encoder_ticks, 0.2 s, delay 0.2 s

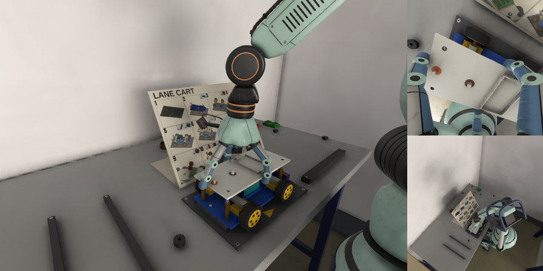R joints -32 -7 133 -9 43 132, 259 160 94, 4 2 -100, -7 -100 -2, 139, tips 0 -92 142, 57 34 148, -62 43 143. Torso joints 165. Base. Camera -20 488 360, 71 -60 -37, -64 -77 0
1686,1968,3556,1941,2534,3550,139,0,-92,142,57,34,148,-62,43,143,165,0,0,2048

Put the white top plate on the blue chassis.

1687,1974,3562,1938,2524,3552,125,0,-89,144,40,31,149,-43,37,146,165,0,0,2048
